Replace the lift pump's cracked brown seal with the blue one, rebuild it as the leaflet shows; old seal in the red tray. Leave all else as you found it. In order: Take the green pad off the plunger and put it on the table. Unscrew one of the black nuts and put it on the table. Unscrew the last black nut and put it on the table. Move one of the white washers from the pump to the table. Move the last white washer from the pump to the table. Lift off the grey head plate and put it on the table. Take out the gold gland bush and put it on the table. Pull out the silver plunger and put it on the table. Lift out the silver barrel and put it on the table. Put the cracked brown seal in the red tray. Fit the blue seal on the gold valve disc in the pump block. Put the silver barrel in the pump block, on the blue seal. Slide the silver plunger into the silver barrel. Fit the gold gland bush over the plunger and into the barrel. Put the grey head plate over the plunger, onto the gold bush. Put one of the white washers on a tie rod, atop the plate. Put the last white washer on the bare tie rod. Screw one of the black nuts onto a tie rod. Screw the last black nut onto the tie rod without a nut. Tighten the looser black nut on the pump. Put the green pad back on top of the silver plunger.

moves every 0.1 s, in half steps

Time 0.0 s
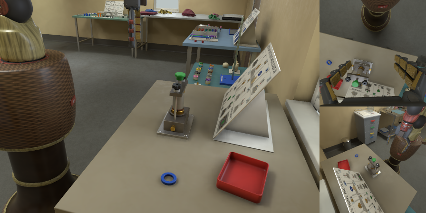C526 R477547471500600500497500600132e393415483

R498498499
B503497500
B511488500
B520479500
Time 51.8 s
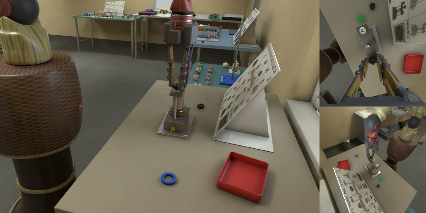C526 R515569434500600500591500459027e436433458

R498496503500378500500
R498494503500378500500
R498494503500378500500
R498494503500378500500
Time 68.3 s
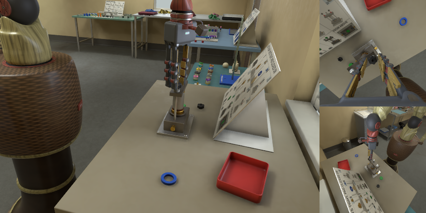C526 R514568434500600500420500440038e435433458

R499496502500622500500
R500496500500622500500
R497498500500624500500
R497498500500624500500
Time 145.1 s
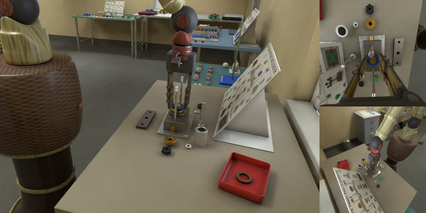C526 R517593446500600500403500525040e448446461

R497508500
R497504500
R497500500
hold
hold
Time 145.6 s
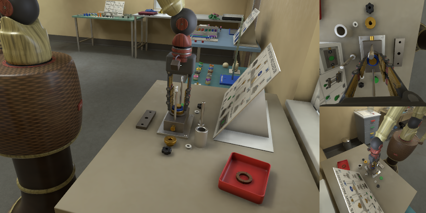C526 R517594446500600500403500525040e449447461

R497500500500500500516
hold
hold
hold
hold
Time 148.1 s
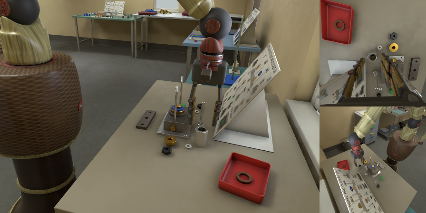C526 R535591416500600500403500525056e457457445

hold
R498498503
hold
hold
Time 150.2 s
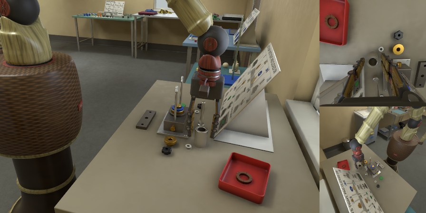C526 R535602416500600500403500525056e460463444

hold
hold
hold
hold
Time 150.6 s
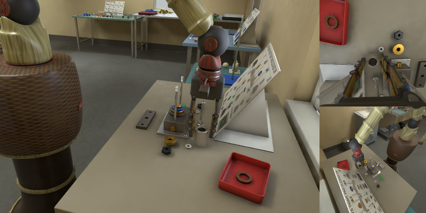C526 R535602416500600500403500525045e460464444

hold
hold
hold
hold
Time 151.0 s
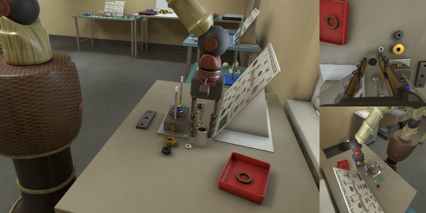C526 R535602416500600500403500525039e460464444

R496494502
R496478502
R498456503
R502426517
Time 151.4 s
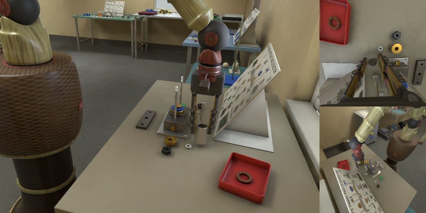C526 R535597417500600500403500525038e459461445

R503406535
R502398552
R497404566
R484424576
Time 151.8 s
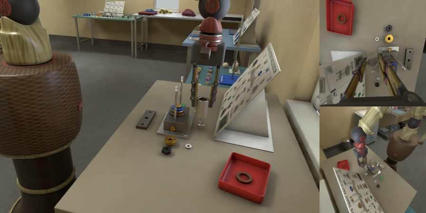C526 R535578428501600499403501525038e453449452

R471442584
R454470578
R443492567
R439512549
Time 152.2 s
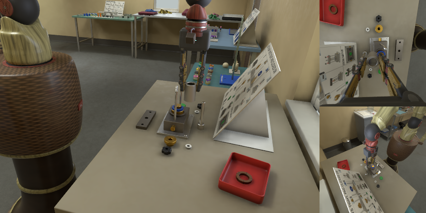C526 R525574443501600499403501525038e445440460

R444520533
R455520518
R470512510
R485502503
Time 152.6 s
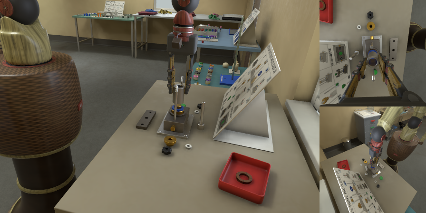C526 R517578447500600500403500525038e441438463

R494496501
hold
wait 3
R497494498
hold
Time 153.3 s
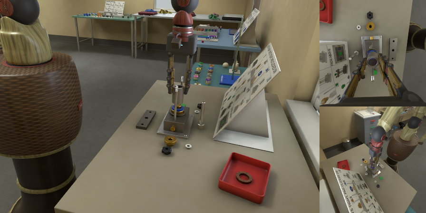C526 R517578446500600500403500525038e441438462

hold
hold
R500496500
R500500500
R498504499
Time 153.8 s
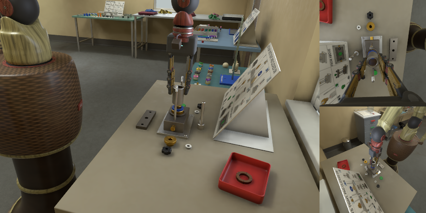C526 R517579446500600500403500525038e441438462

R498504499
R500502500
R499502502
R498504503
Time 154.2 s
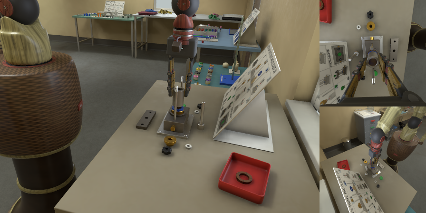C526 R517581446500600500403500525038e442439462

R499504502
R500504500
R498506499
hold
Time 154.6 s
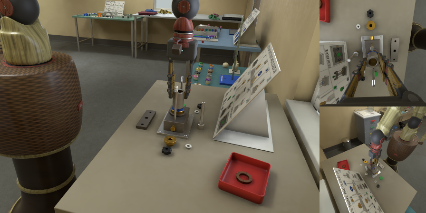C526 R518583446500600500403500525038e443440462

R497500500
hold
hold
R498498499500500500518
hold
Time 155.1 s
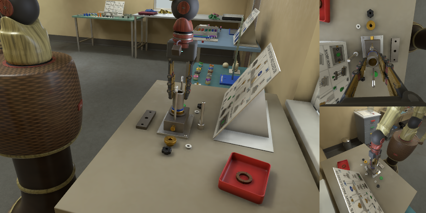C526 R518583446500600500403500525038e443441462

hold
hold
hold
R497496500
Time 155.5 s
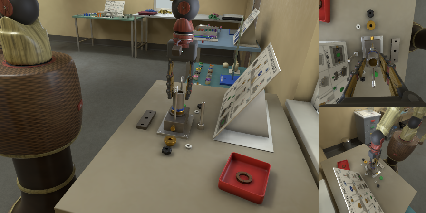C526 R518583446500600500403500525050e444441462

hold
hold
R497488500
R497472500
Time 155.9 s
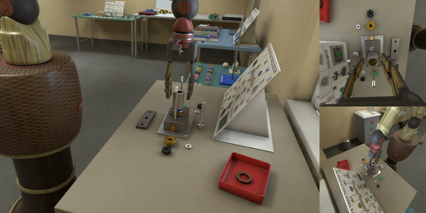C526 R518583446500600500403500525056e443440462

R499460502
R502460501
R515462497500500500476
R537464491
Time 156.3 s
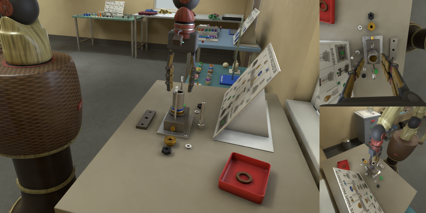C526 R519575446500600500403500525056e441437462

R557474486
R569494483
R569512483
R558524487
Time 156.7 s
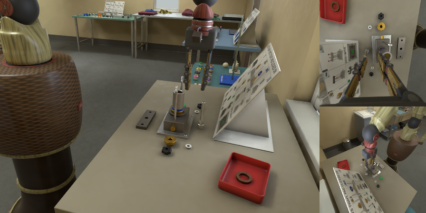C526 R533574443499600500403499525033e449443461

R540526491
R519524495
R507516498
R500506500
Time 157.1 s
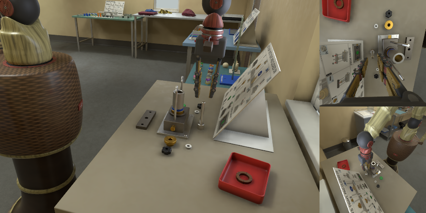C526 R539579441500600500403500525032e455449459

hold
hold
R498512499
R498528499
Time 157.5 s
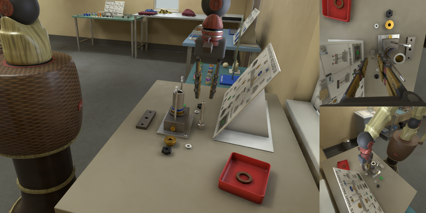C526 R539580441500600500403500525032e455450459

R497536500
R500530500
R498522499
R498514499
